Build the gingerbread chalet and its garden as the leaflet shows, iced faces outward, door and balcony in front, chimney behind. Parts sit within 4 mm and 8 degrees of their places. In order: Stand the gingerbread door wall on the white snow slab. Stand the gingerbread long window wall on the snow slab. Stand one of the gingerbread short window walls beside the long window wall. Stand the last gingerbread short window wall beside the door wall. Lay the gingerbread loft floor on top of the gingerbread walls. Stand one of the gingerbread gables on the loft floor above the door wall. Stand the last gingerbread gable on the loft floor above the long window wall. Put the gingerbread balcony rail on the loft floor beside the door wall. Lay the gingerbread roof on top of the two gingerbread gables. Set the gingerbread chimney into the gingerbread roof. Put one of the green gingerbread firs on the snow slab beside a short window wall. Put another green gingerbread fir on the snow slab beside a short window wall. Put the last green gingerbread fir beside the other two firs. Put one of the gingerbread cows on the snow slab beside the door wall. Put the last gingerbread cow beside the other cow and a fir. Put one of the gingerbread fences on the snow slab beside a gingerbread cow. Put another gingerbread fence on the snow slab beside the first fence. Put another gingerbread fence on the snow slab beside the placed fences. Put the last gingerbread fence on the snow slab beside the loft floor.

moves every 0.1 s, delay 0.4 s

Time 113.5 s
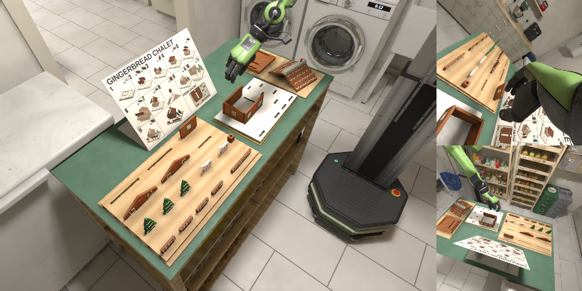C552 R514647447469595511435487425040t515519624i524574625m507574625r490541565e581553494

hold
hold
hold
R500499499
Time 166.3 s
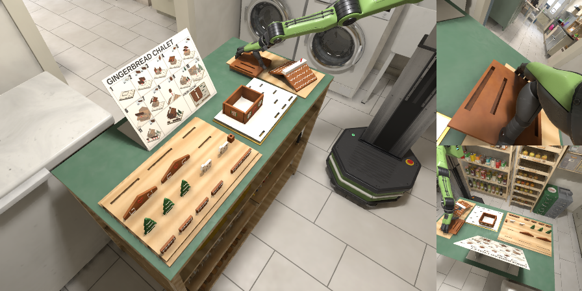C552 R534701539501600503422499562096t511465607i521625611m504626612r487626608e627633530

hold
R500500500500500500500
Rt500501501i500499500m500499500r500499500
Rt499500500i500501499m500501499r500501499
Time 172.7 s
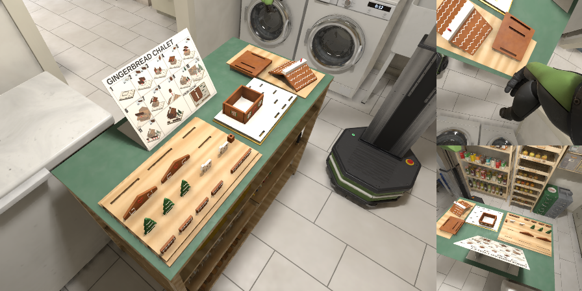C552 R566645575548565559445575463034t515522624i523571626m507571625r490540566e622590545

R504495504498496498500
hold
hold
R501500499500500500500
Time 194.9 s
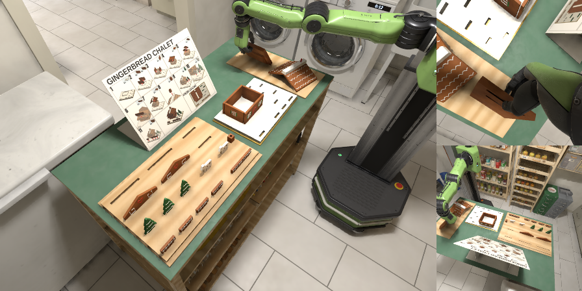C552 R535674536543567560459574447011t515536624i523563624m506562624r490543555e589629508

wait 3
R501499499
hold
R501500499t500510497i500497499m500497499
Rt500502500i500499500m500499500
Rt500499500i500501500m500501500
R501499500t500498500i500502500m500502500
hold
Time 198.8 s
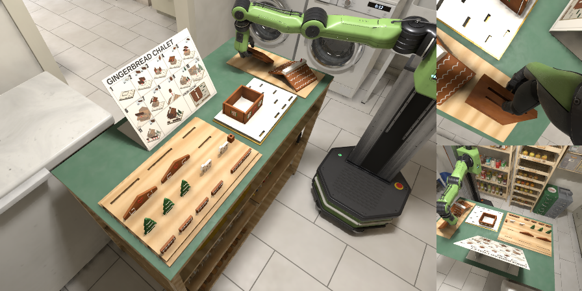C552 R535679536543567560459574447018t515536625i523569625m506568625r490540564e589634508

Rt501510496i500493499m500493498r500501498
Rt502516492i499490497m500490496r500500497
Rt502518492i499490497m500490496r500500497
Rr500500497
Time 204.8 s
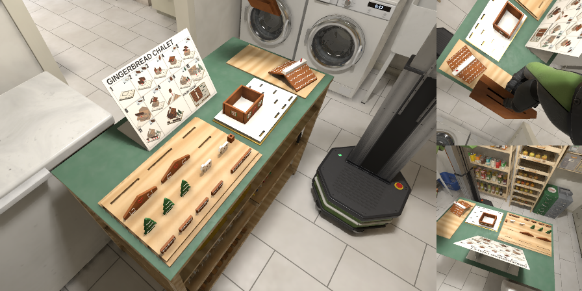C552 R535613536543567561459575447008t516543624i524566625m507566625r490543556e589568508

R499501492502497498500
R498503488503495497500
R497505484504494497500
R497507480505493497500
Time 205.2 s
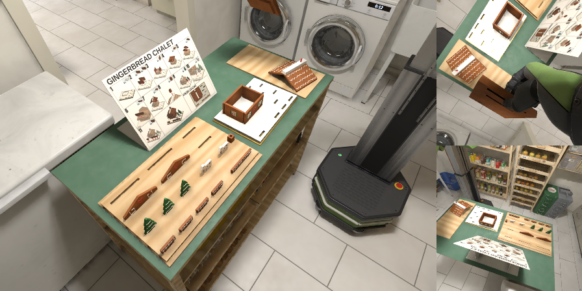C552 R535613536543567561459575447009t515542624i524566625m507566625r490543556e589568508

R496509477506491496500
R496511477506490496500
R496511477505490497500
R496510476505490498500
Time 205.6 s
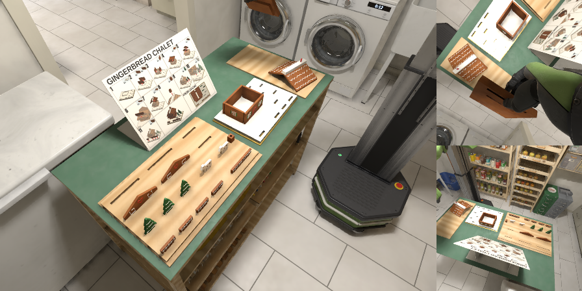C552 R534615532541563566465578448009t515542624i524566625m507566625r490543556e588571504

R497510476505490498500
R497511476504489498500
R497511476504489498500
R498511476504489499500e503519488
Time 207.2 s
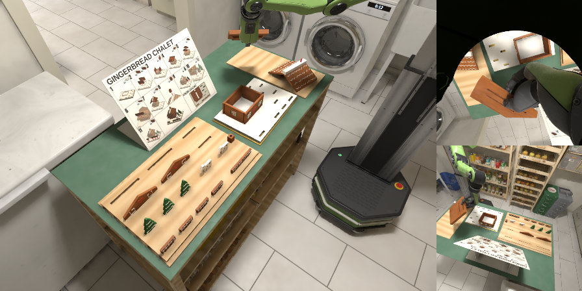C552 R528635494493545589502589455009t515542624i524566625m506566624r490543556e592600484

R505508482501489500500
R505508482501488500500
R504508482501488500500
R504508482501489501500
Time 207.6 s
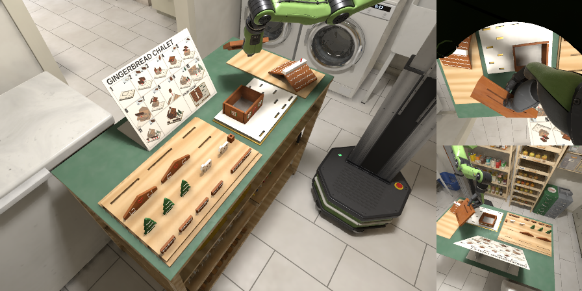C552 R528640486478545587509589456009t515542624i524566625m506566624r490543556e595607481

R505508483501489501500
R506508484501489500500
R506508484501489500500
R505508485501489500500
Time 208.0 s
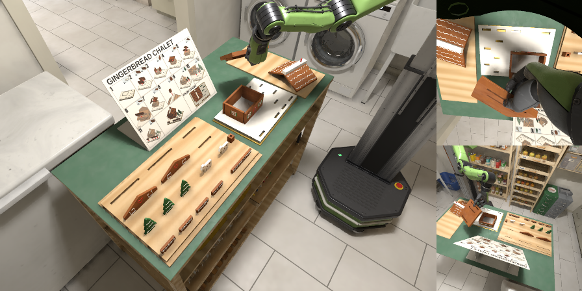C552 R529643478463544582517590459009t515542624i524566625m506566624r490543556e598612480

R504507486501488501500
R505507486501488501500
R506507486501489500500
R507507486501489500500
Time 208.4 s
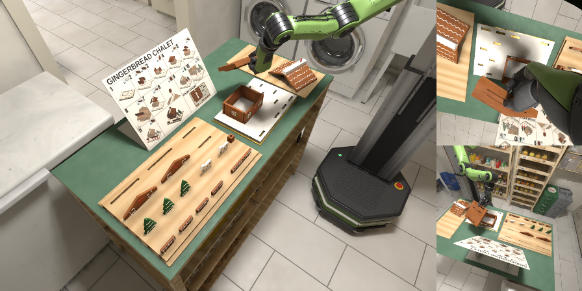C552 R531647471450544574523590462009t515542624i524566625m506566624r490543556e602618479

R507507486501489500500
R507507487501489500500
R506506488501489500500
R506505490501490500500
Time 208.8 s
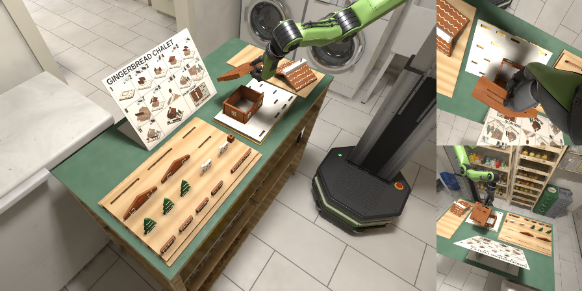C552 R532651464438544564530590467009t515542624i524566625m506566624r490543556e605622479

R506503493501492500500
R505502495501494500500
R503501497501496500500
R502500499
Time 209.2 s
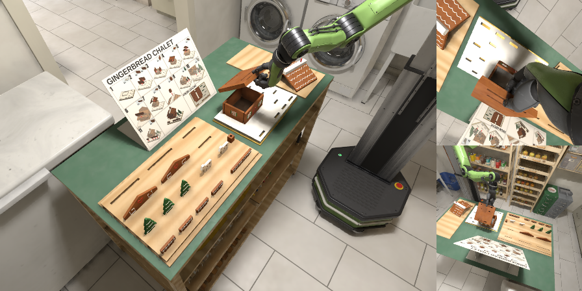C552 R534654458428545553535590473009t515542624i524566625m506566624r490543556e608626478

hold
Rt503519492i498490497m500492498
hold
hold
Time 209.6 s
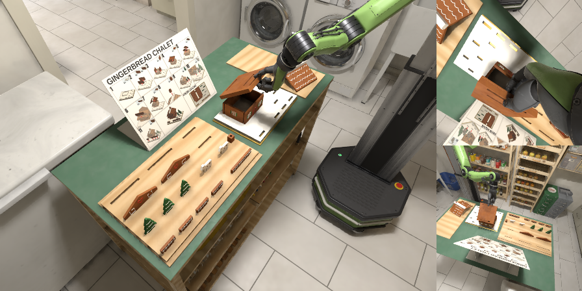C552 R535656455424545547538589477009t515542624i524566625m506566624r490543556e610628479

hold
R501499502
hold
R501498502
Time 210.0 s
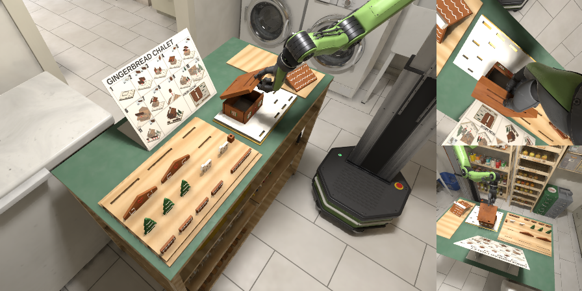C552 R535656455424545547539589477009t516542624i524566625m507566625r490543556e611628478

hold
hold
hold
R501500502
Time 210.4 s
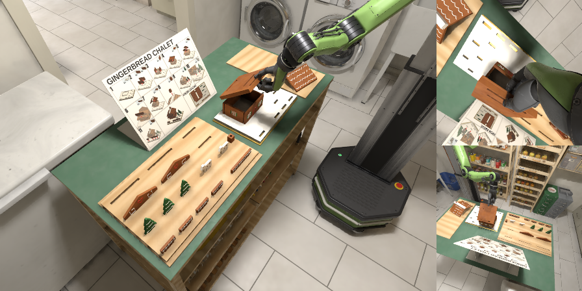C552 R535656455424545547539589477009t516542624i524566625m507566625r490543556e611628479

R501501502500501501500
R501502502
R500503502500501501500
R501504502500502501500
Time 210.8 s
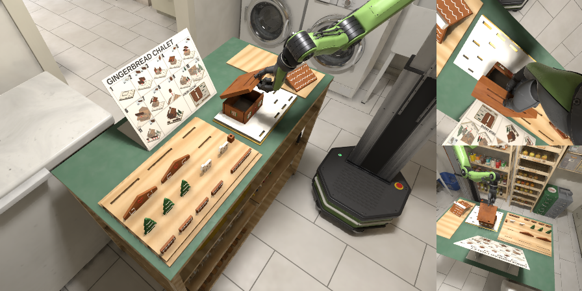C552 R535656455424545547538589477009t516542624i524566625m507566625r490543556e611628479

R501504503
R501504503500501501500
R501504502500501501500
R502505502
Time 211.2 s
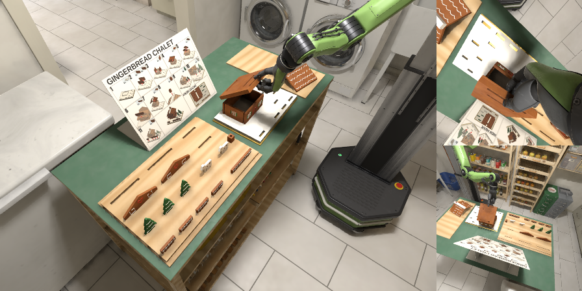C552 R535658456424545548538590476009t516542624i524566625m507566625r490543556e611629479

R502505502
R501504501
R501504501
R501505501500500500500
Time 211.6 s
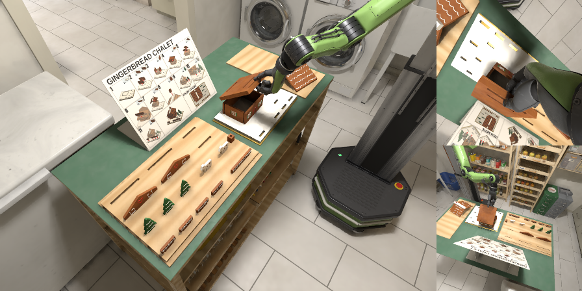C552 R535660456425545549537589475009t516542624i524566625m507566625r490543556e611629479

R501505501
R502503500
R503503499500500500500
hold
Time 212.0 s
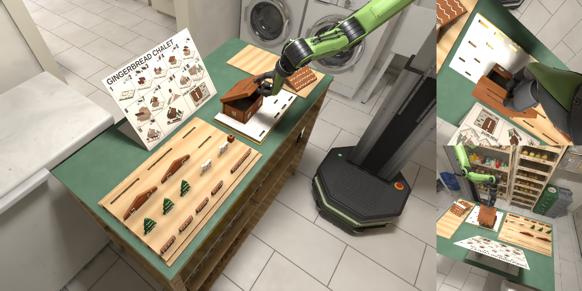C552 R536663456425545549537589475009t516542624i524566625m507566625r490543556e612630479

R502501500
R502500500
hold
hold
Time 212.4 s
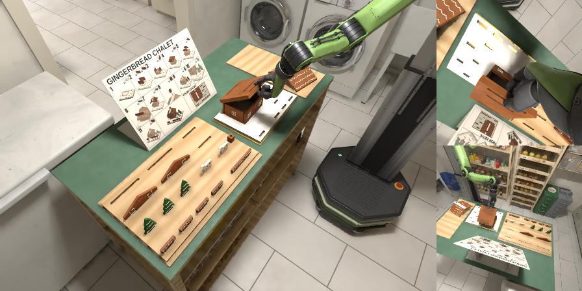C552 R536665456425546548538589474008t516543624i524566625m507566625r490543556e612630479

hold
Rt502516493m499492497
R501500500t501511495i499492498m499494498
R501500500500500500500t500508497i499494498m499496499
R501501499t500505498i499496499m500497499
R501502499500500499500t500504498i500497499m500498499
R502503498i500498499
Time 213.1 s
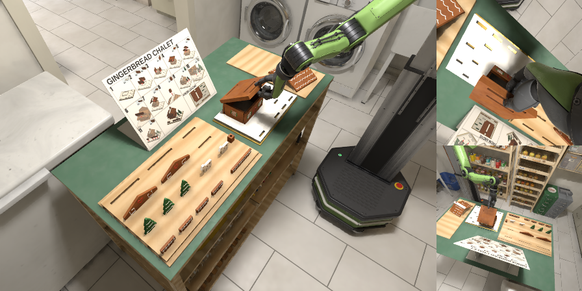C552 R537665455425546548538589474008t516543624i524566625m506566625r490543556e613630479

R502503498t501503499m500499500
R503504498r500500501
R503504498500500499500t500502500i500498500r500500502
R503504498r500499502
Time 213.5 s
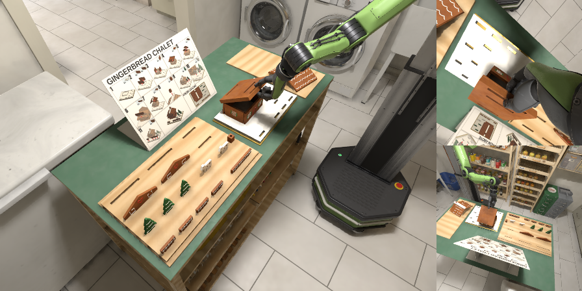C552 R537666455426546548539589474010t515542624i523566625m506566625r490543556e613630478

R502504499t500501500r500499502
R502505499500500499500
R502505498
R502505498r500500501
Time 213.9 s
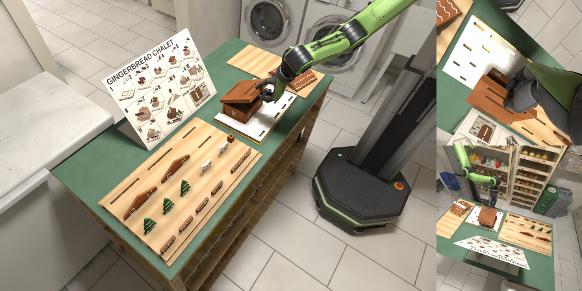C552 R538668454426547548539588474010t516542623i524567625m506567626r490543556e613631478

R502505499
R502504499
R501503499500500499500
R501502499
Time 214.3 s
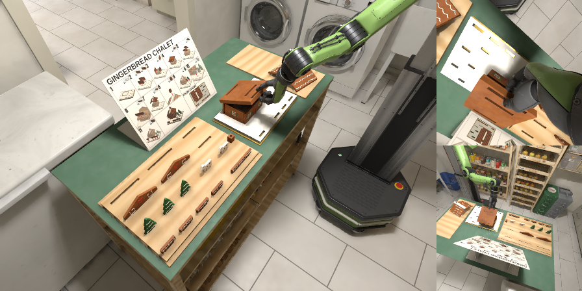C552 R538670454427548548541588474010t516542624i524567625m506567626r490542558e614631477

hold
hold
R500500499
hold
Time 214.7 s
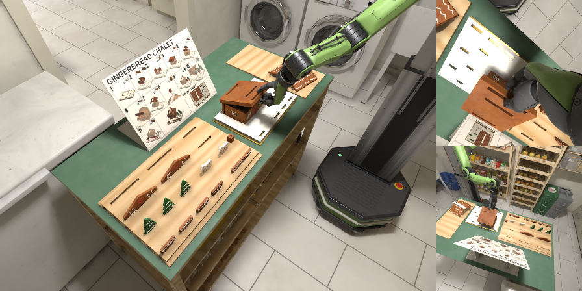C552 R539672454427549548541587474010t516542624i524568625m506567626r490542559e614632477

hold
R500499498
R501500497499500500500
R502501496
R503501497
R502501498500500499500
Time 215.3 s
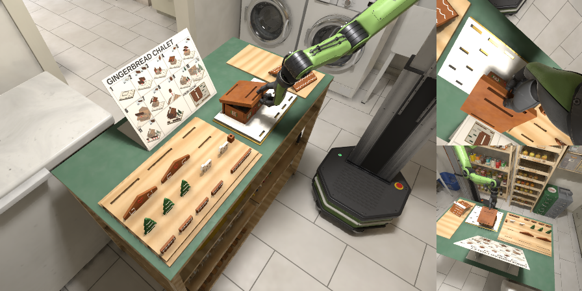C552 R539672453427549548541587473010t516542624i524568625m506567626r490542559e614632477

R502502498
R501503498i500499500m500499500
R501503498t500499500i500501500m500501500
R501503499t500498500i500502500m500502500
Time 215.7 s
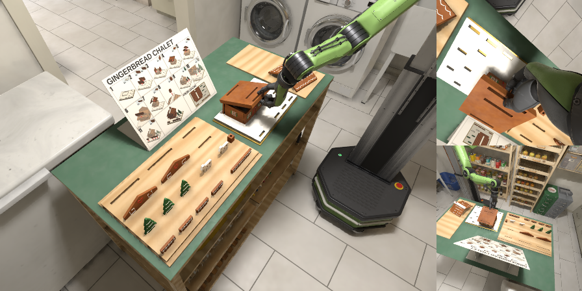C552 R540673452427550547541587473010t516542624i524568625m506567626r490542559e615632476

R501503499t500496500i500503500m500503500
R501504499500500499500t500495500i500504499m500504499
R501504498t500488500i500504499m500503499r500499503
R501505498t500489501i499503500m500502499r500499505
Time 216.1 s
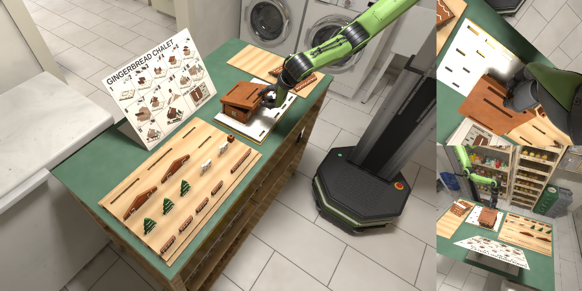C552 R540674452428550547542586473012t516542624i524569626m506569626r490542559e615632476

R501505498t499491500r500499505
R501505499500501500500r500499504
R501505499500501499500t500498500i500499500m500498499
R501505498i500498500
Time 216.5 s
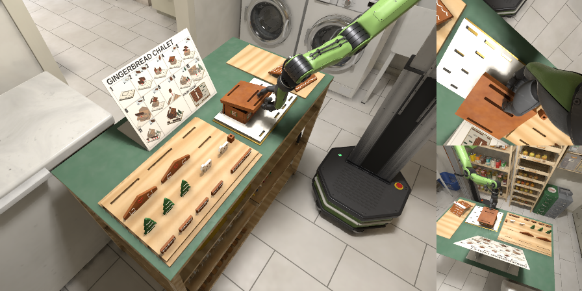C552 R540676451428551547543586473026t516533624i524575625m506574626r490541561e615632475

R501505498m500497499
R501505499
R502505499500500500500m500497500
R502506499i500499500
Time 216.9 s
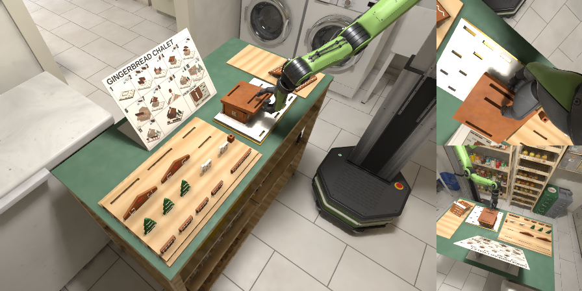C552 R541678451429552547544585472034t515527624i524576626m506575625r490540566e615632474

R501506499500500499500m500497500
R501505499
R501504498
R501504499m500498499
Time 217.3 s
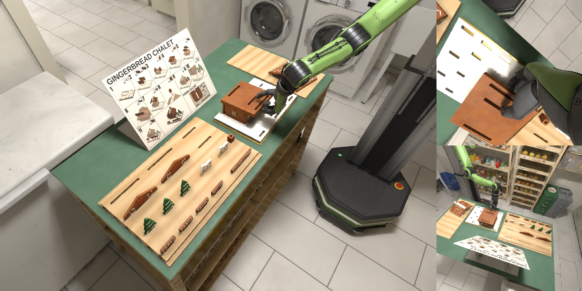C552 R541681451429552547544585471033t515526624i524575626m506574625r490540566e616632474

R500504500i500499500
R500504500500501500500i500497500m500501500
R500503499i500495500m500500501
R500502499500500500500i500494500m500498501
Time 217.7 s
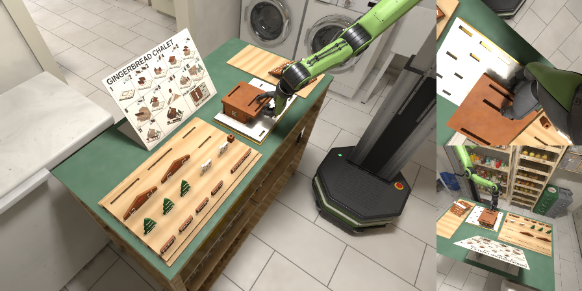C552 R541683451430553547545585471031t515526624i524574626m506572625r490540566e616633473

Rm500496500
hold
hold
hold
